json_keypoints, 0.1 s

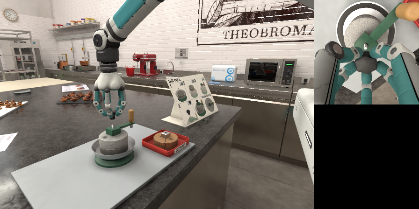R 715 -2 202, 1 0 -100, -94 34 -1, 29, tips 0 -23 146, 21 -7 147, 13 18 147, -13 18 147, -22 -7 147. Camera 229 457 411, 51 -82 -27, -85 -53 -1
{"arm": {"points": [714.2, -1.8, 322.3, 738.0, -10.5, 202.5, 691.9, 6.1, 202.2], "thumb": [0.0, -22.7, 146.3], "index": [21.0, -7.2, 146.6], "middle": [12.8, 17.9, 147.1], "ring": [-13.4, 18.3, 146.8], "little": [-22.0, -7.0, 146.6]}}

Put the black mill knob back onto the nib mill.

{"arm": {"points": [714.7, -1.4, 321.3, 731.4, -7.6, 201.4, 699.2, 4.1, 201.2], "thumb": [0.0, -10.8, 140.3], "index": [3.0, -2.0, 136.6], "middle": [1.0, 2.8, 137.7], "ring": [-1.9, 1.9, 136.3], "little": [-2.9, -0.5, 136.1]}}
